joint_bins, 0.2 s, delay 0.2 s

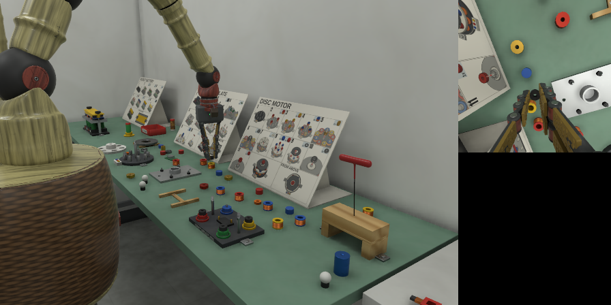R joints -25 28 33 83 0 35 -57, 579 259 75, 1 0 -100, -99 14 -1, 18. Torso joints 260. Base. Camera 98 -934 449, 40 87 -28, 91 -42 -1

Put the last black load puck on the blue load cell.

142 117 132 141 127 121 143 1 128 128 128 128
